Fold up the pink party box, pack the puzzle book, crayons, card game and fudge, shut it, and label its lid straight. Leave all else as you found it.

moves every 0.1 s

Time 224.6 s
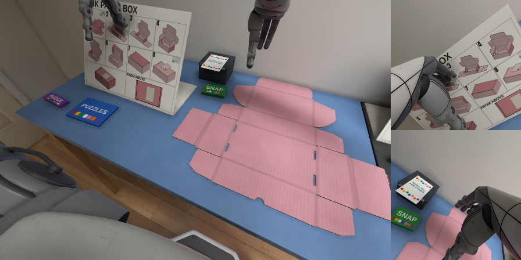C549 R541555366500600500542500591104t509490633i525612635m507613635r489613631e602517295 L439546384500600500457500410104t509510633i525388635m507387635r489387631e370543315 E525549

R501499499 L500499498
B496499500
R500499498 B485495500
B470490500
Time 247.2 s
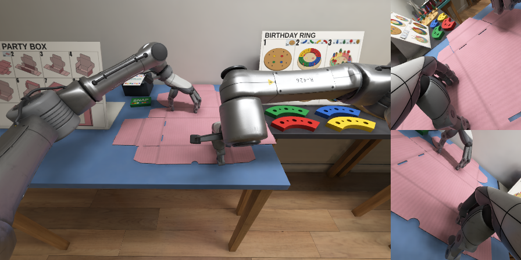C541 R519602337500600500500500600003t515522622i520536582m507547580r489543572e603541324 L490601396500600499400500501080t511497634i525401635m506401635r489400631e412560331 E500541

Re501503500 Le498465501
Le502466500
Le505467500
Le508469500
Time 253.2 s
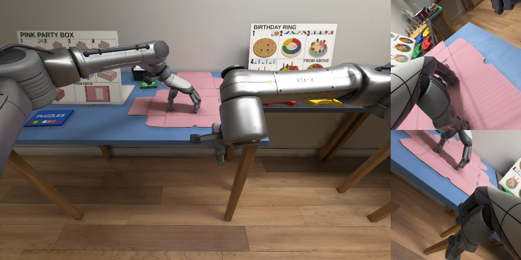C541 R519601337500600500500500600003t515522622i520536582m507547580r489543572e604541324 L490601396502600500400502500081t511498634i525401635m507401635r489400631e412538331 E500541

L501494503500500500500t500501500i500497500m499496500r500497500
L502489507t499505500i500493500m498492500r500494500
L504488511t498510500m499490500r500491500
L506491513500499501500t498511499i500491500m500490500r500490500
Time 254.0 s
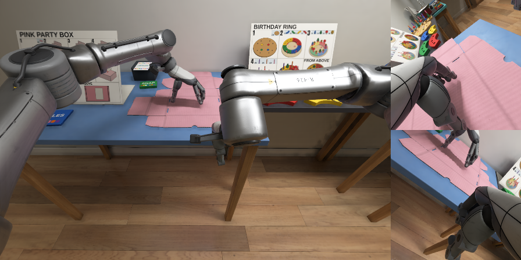C541 R518601337500600500500500600003t515522622i520536582m507547580r489543572e603541324 L494597406501600500400501498104t509510633i524392636m506387636r489387631e425540334 E500541

L504503511
L502506508501499500500
L500505503
hold
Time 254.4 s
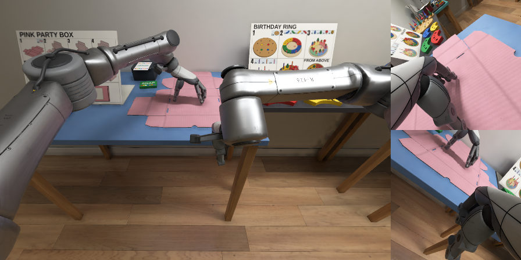C541 R518601336500600500500500600003t515522622i520536582m507547580r489543572e603541324 L495599410500600500400500497104t509510633i524393636m506387636r489387631e431542335 E500541

hold
L500499498500500500500
hold
hold
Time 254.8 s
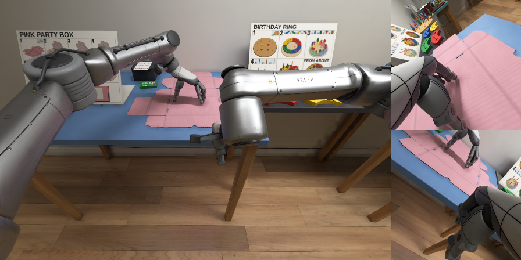C541 R518601336500600500500500600003t515522622i520536582m507547580r489543572e603541324 L495599410500600500400500497104t509510633i524393636m506387636r489387631e431542335 E500541

L499499499
hold
L499500498
L500502498
L500504499
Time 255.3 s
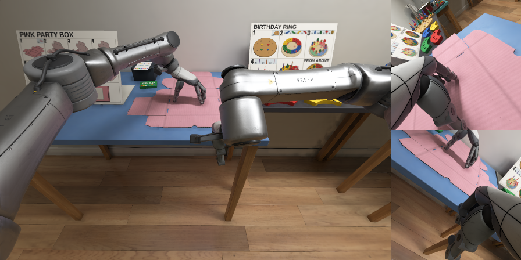C541 R518601337500600500500500600003t515522622i520536582m507547580r489543572e603541324 L495600411500600500400500497104t509510633i524393636m506387636r489387631e431542335 E500541

L500505499500500499500e506503501
L500504499
L500499498
hold
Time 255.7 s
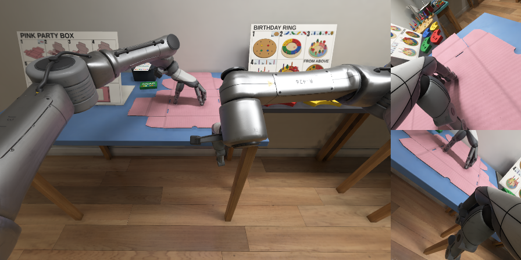C541 R518602336500600500500500600003t515522622i520536582m507547580r489543572e603541324 L495601411501600500400501497104t509510633i524393636m506387636r489387631e431543335 E500541

Lm500501500
Lm500501500
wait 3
L499500499
L499501499
L499503498
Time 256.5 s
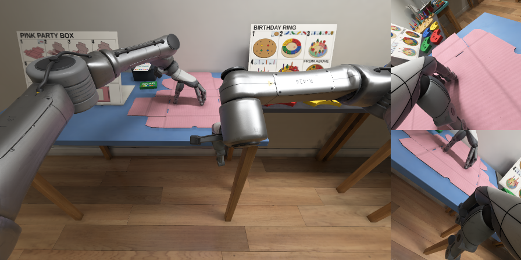C541 R518602337500600500500500600003t515522622i520536582m507547580r489543572e603541324 L495601411501600500400501497104t509510633i524393636m507387635r489387631e431543335 E500541

L500503498
L500503498
L500503496i501494498
L500503493i501493498
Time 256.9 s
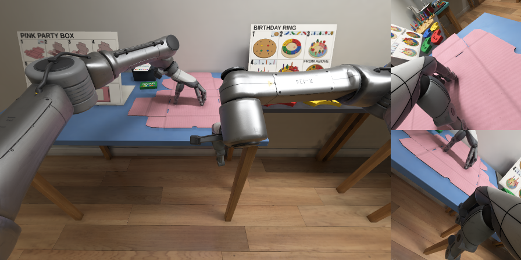C541 R518602337500600500500500600003t515522622i520536582m507547580r489543572e603541324 L495602411502600500400502497104t509510633i524392636m506387635r489387631e430544335 E500541

L500503491i501492498
L500503489i500496499m502501501
L499503487i499500500
L500503485i500501500m503502501
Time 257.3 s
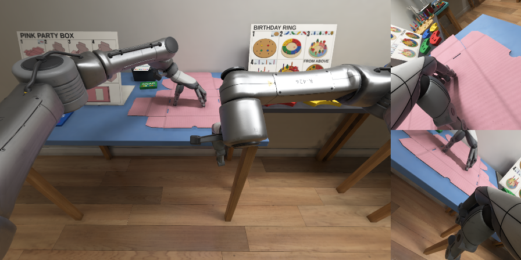C541 R518602337500600500500500600003t515522622i520536582m507547580r489543572e603541324 L495602407502600501400502496104t509510633i525386634m505386635r489387631e425543334 E500541

L500503485
L500503486m503503501
L499503486
L499503489m503504501
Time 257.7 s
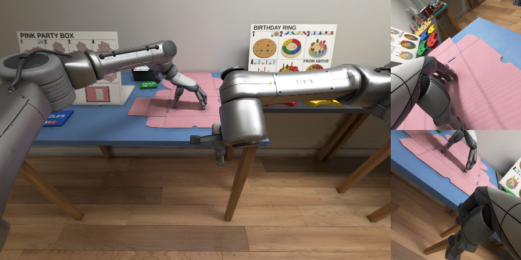C541 R518602337500600500500500600003t515522622i520536582m507547580r489543572e603541324 L495602402502600501400502496104t509510633i525387634m506385635r489387631e419541333 E500541

hold
L500503497m502505501
hold
Lm501505501
L499499498t500499500
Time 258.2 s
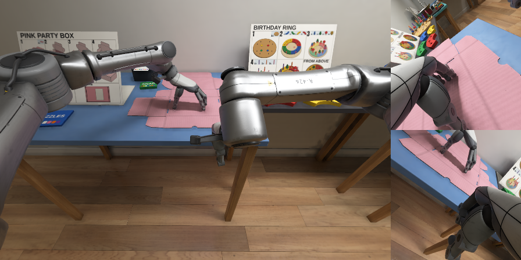C541 R518602337500600500500500600003t515522622i520536582m507547580r489543572e603541324 L495602401502600500400502496104t509511633i525387634m507386635r489387631e418541333 E500541

L499494498500500500500
L496495499500500496500m501504501
L492499501500500492500m499499500
L489504502500500489500t500501500m499497499
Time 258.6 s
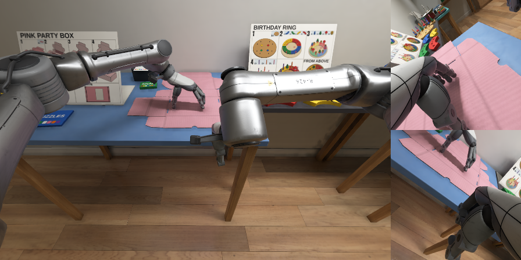C541 R518602337500600500500500600003t515522622i520536582m507547580r489543572e603541324 L494601401508600500400508496104t509509633i525387634m508390636r489387631e415543332 E500541

L488505503500500487500
L487510503500500487500m499498500
L485516504500500486500
L485521506500501485500t499506498e489532496
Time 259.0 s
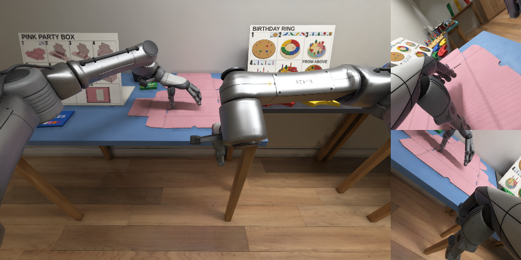C541 R518602337500600500500500600003t515522622i520536582m507547580r489543572e603542326 L490599403524597501403524496100t510503635i525387634m507387635r489387631e408549332 E500541

L485526507500501484500t499509497e492535497
L488532508500502486500t498514496
R499502504 L499504504499500500500t498517497i500503501m500504500r500503500
L502504503499500501500t497523496
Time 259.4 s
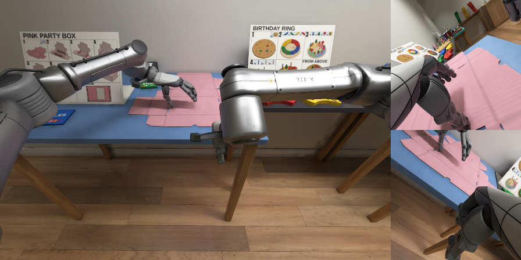C541 R519601338500600500500500600003t515522622i520536582m507547580r489543572e604541326 L487596405528596501404528493096t510500635i525388635m506388636r489388631e407548331 E500541

Li500503501
Lt500501500
Lt500499500
L499503498t500498501
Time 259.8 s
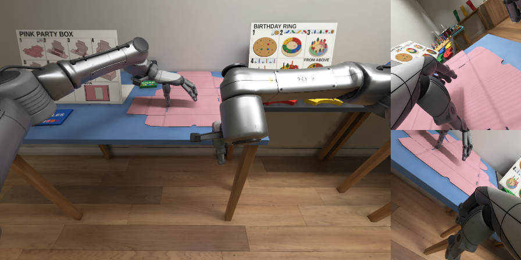C541 R519601337500600500500500600003t515522622i520536582m507547580r489543572e604541324 L487596404530595501405530494103t509510633i525391636m506391636r489390631e406549330 E500541

L500502499
L500503499t500498501
L501505499
L500499499500500500500t500497500
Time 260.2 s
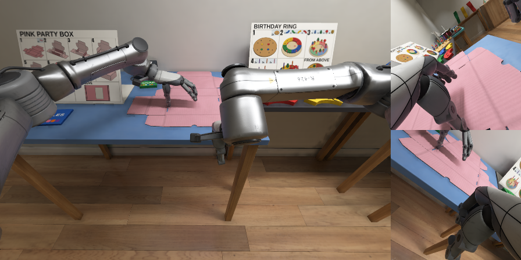C541 R519601337500600500500500600003t515522622i520536582m507547580r489543572e604541324 L487596404531595501405531495103t509510633i525391636m506391636r489390631e406549330 E500541

L500500498500500499500t501496500
L501500498
Lt500498501
hold
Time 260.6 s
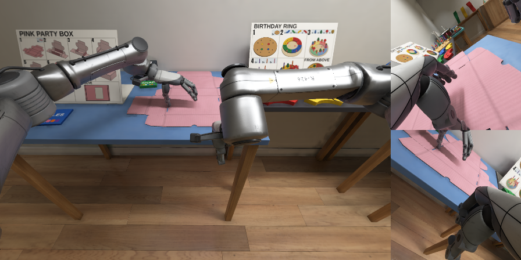C541 R519601337500600500500500600003t515522622i520536582m507547580r489543572e604541324 L487596404531595501405531495101t509508633i525391636m506391636r489390631e406549329 E500541

hold
L501501498500500498500t500497501
hold
hold
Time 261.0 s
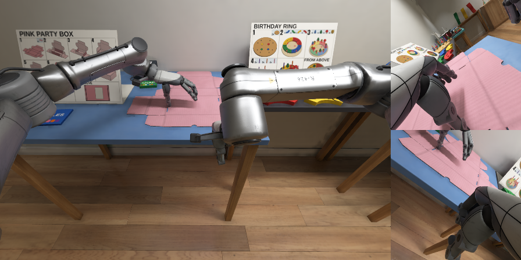C541 R519601337500600500500500600003t515522622i520536582m507547580r489543572e604541324 L487596404532595502405532495101t509508634i525391636m506391636r489390631e405549329 E500541

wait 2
L501501497
L501501495t501496501
L500501492t501496500
L500501490
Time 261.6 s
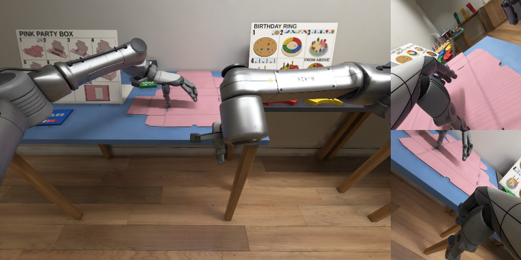C541 R519601337500600500500500600003t515522622i520536582m507547580r489543572e604541324 L487596402532595502405532495100t509507634i525391636m506391636r489390631e404549328 E500541

L501501488
L501501487
L501500487
L501500488t500499501
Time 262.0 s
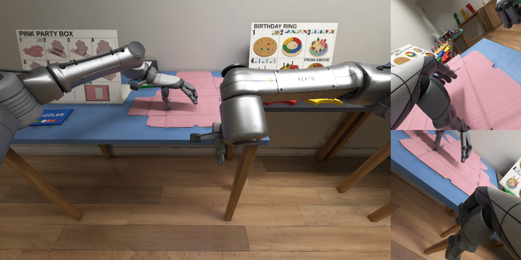C541 R519601337500600500500500600003t515522622i520536582m507547580r489543572e604541324 L488596397532595502406532495098t510505633i525391636m506391636r489390631e399549326 E500541

hold
L500500497t500500501
Lt500501500
hold
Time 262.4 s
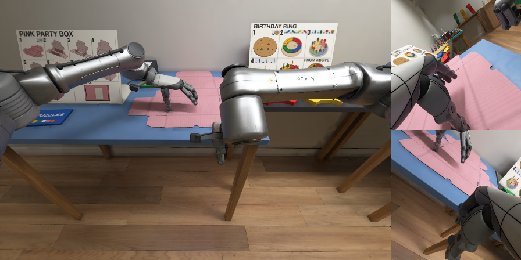C541 R519601337500600500500500600003t515522622i520536582m507547580r489543572e604541324 L488596396532595502406532495097t510504635i525391636m506391636r489390631e398549326 E500541

L501499499t500502499
L504493501500500501500t500503499
L508489504500500503500
L515492509500500508500
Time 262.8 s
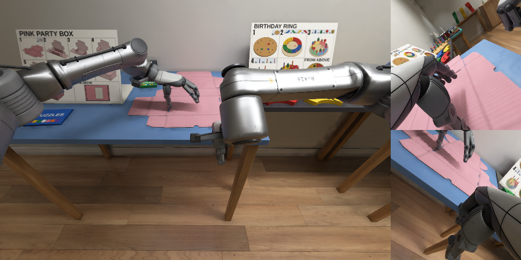C541 R519601337500600500500500600003t515522622i520536582m507547580r489543572e604541324 L490594398529596501404529495100t509507634i525391636m506391636r489390631e401547327 E500541

L521498513499501512500
L525501513499501514500
L524502512500501515500e550486514
L520501511501500514500e548487511
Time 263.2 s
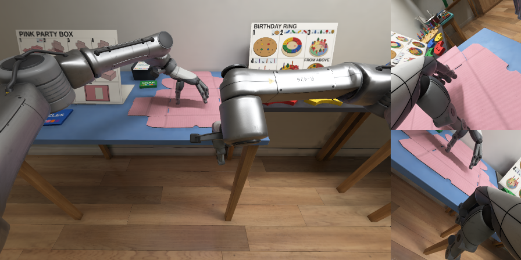C541 R518601337500600500500500600003t515522622i520536582m507547580r489543572e603541324 L499595403509600499400509496100t509507634i525391636m506391636r489390631e419542333 E500541

L516499510501500511500
L509499505500500506500
hold
hold
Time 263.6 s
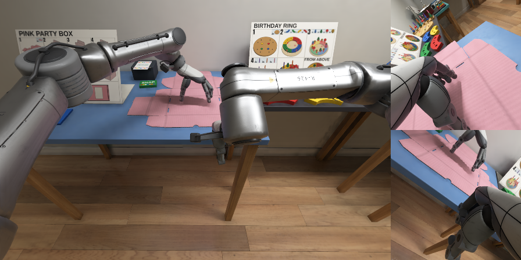C541 R518601337500600500500500600003t515522622i520536582m507547580r489543572e603540324 L502595406501600499400501496100t509507634i525391636m506391636r489390631e430539335 E500541

L499499499501500500500
Li500499500
Lt499505499i500493497m500497499r500499500
Lt498516494i500485492m500488494r500493496
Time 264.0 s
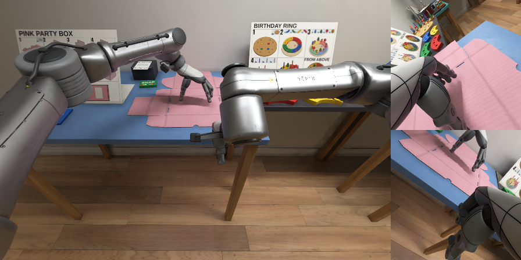C541 R519601337500600500500500600003t515522622i520536582m507547580r489543572e603540324 L502595406501600500400501496104t509510633i525387634m506389635r489389631e429539335 E500541

Lt497523489i500473482m500475485r500482490
Lt497525484i500475481m500475483r500475483
Lt498517486i500486487m500480483r500476482
Li500493492m500489490
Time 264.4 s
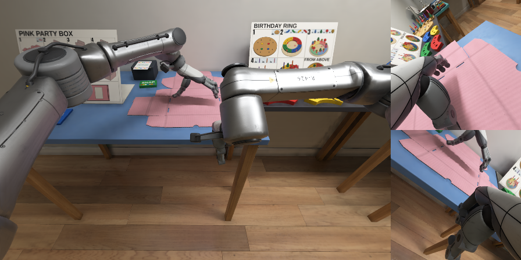C541 R519601337500600500500500600003t515522622i520536582m507547580r489543572e603540324 L502595406501600500400501496104t506538616i525361615m506360615r489361612e429539335 E500541

Lm500495495r500493493
hold
Li502504505m499503506r495503505
Li502504505m499503506
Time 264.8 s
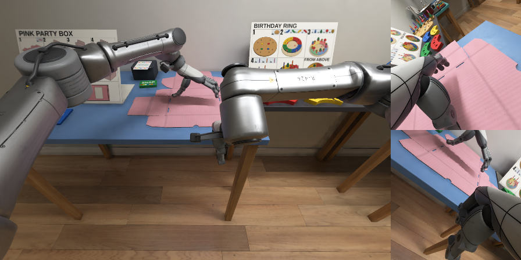C541 R519601337500600500500500600003t515522622i520536582m507547580r489543572e603540324 L502595406501600500400501496104t506538615i526360615m506359616r486359611e429539335 E500541

Li502504504m499503505
Li500503504m499504505r499504505
Li500502503m500504505r500504505
Li500501502m500504505r500504505
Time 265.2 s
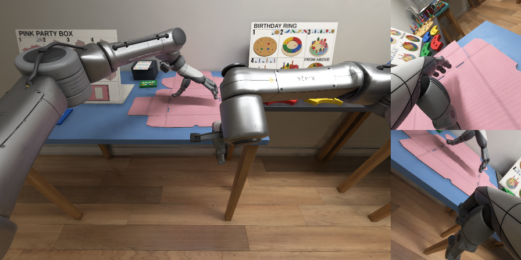C541 R519601337500600500500500600003t515522622i520536582m507547580r489543572e603540324 L502595406501600500400501496104t506538615i527364619m505363622r484364618e429539335 E500541

Li500497499m500504505r500500502
Lm500502503r500498500
Li500497498m500499502r500496499
Li500497498m500497500r500496499
Lm500497500r500496498
Lm500496499r500496498
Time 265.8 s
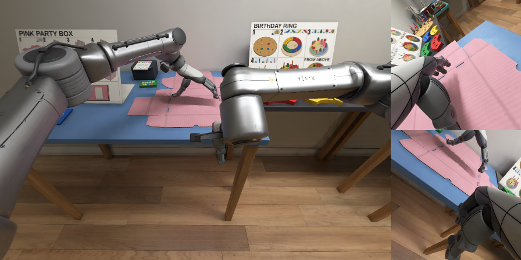C541 R519601337500600500500500600003t515522622i520536582m507547580r489543572e603540324 L502595406501600500400501496104t506538615i527358616m505362626r484358617e429539335 E500541

Li500498499r499496497
Lm500496499r499496498
Li500498499r500497498
L499499498i501498499m500497500r500497499
Li501498498m500497499r500497498
Li500497498m500497499
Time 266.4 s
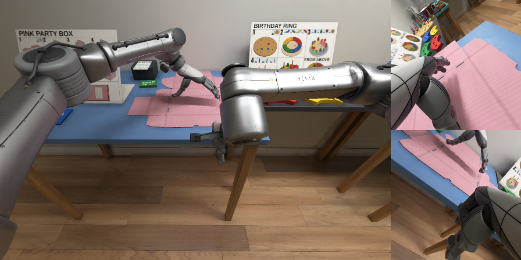C541 R519601337500600500500500600003t515522622i520536582m507547580r489543572e604540324 L502595406501600500400501496104t506538615i528354614m505356624r483351613e429539335 E500541

Lm500496499
hold
Lm500497499
L499502499m500496498
L498507500m500496498
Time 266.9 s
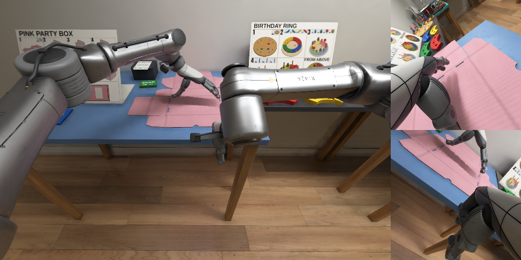C541 R519601337500600500500500600003t515522622i520536582m507547580r489543572e603540324 L501596406501600500400501496104t506538615i528352613m505350622r483351613e429539335 E500541

L498510500m500496498
L498510499m500496498
L498509498501501501500m500496498
L498509498m500497498
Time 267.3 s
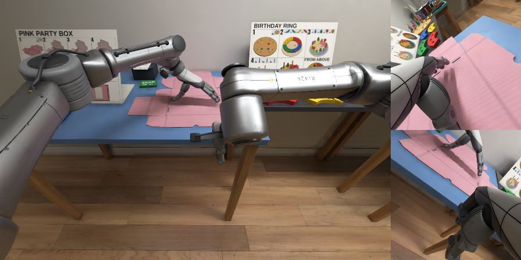C541 R519601337500600500500500600003t515522622i520536582m507547580r489543572e604540324 L501600406500600500400500497104t506538615i528352613m505344619r483351613e429542335 E500541

L499506499
L499502499
hold
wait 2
L500500499
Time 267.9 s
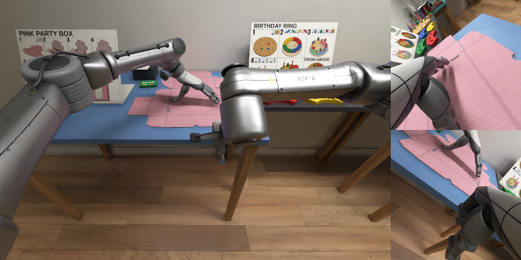C541 R519601337500600500500500600003t515522622i520536582m507547580r489543572e603540324 L500602406500600500400500497104t506538615i528352613m505343619r483351613e429543335 E500541

L500502498
L500502497
L499502497
L499503498
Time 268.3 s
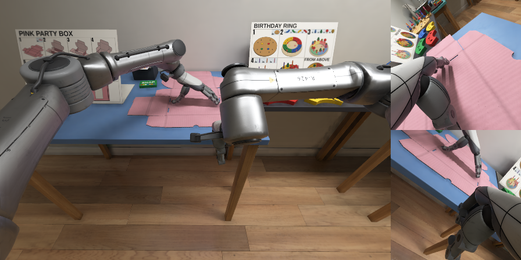C541 R519601337500600500500500600003t515522622i520536582m507547580r489543572e603540324 L501603406500600500400500497104t506538615i528352613m505343618r483351613e428544335 E500541

L500503498
L500503498
L499502498500499500500
hold
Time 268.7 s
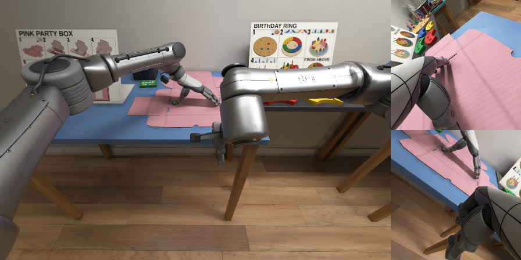C541 R519601337500600500500500600003t515522622i520536582m507547580r489543572e603540324 L501604406500600500400500497104t506538615i528352613m505343618r483351613e428544335 E500541

L499501499500500500500m500502502
Lm500503503
Lm500504504
L500499499m499505505
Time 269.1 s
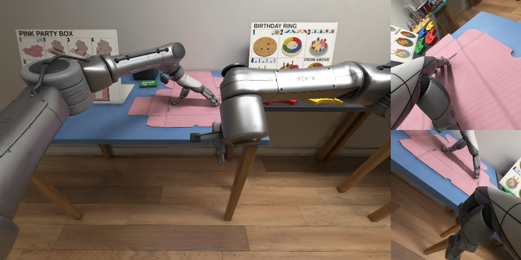C541 R519601337500600500500500600003t515522622i520536582m507547580r489543572e604540324 L500605406501600500400501497104t506539615i528352613m505343618r483351613e428545335 E500541

Lm499505505
Lm499506504
Lm499502501
Lm499500499
hold
L499500498
L499501498m500501501
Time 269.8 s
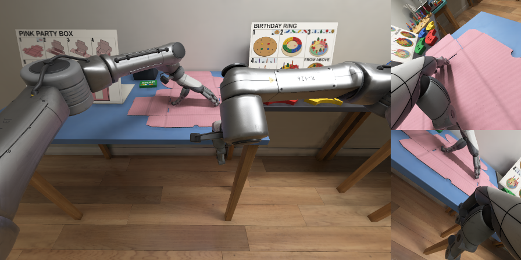C541 R519601337500600500500500600003t515522622i520536582m507547580r489543572e604540324 L500605406501600500400501497104t506539615i528352613m505343618r483351613e428545335 E500541

hold
Lm501502503
L500501498m501504504
L500502497m502505505
L500502495m502506505
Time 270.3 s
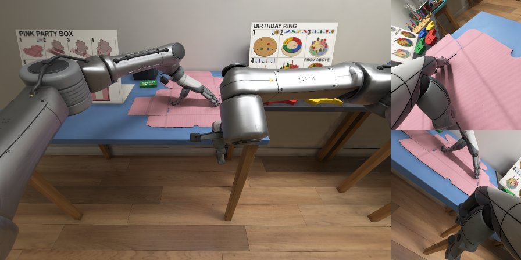C541 R519601337500600500500500600003t515522622i520536582m507547580r489543572e604540324 L500605405501600500400501496104t506539615i528352613m505343618r483351613e427545335 E500541

L500502492
L500502490m503504503
L500502488
L499502486
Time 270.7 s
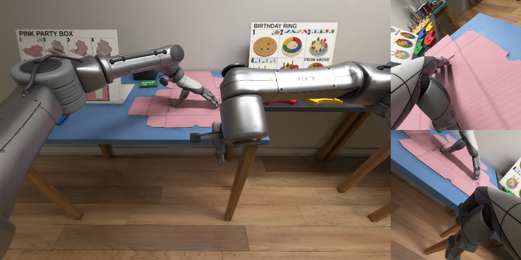C541 R519601337500600500500500600003t515522622i520536582m507547580r489543572e604540324 L501605402501600501400501496104t506539615i528352613m505343618r483351613e423544334 E500541

L500502486
L500501488
L500501492
hold
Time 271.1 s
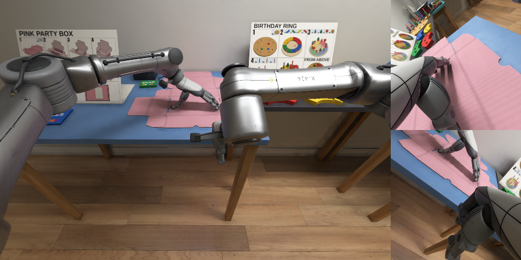C541 R519601337500600500500500600003t515522622i520536582m507547580r489543572e604540324 L500605398501600501400501496104t506539615i528352613m505343618r483351613e419543333 E500541

hold
L499491498
L498482498499500501500
L493479501500495501500t500499500m498499499
